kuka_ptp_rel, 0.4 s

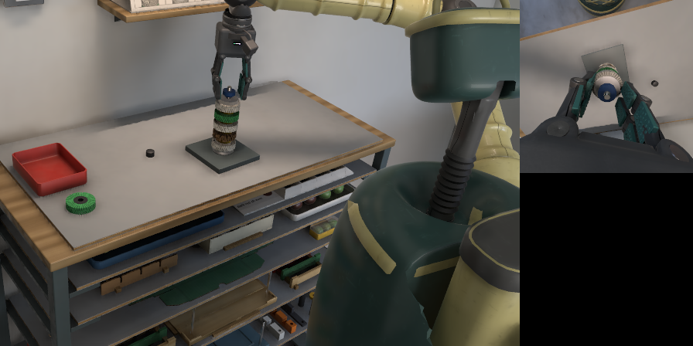R joints 123 22 81 95 -59 -92 -92, 671 63 187, 0 0 -100, 28 96 -1, 46. Torso joints 455. Camera -475 659 756, 73 -45 -52, -46 -88 12

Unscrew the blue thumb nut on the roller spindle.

PTP_REL {A1 5.15, A2 -0.95, A3 -6.62, A4 0.08, A5 4.53, A6 4.60, A7 38.96}
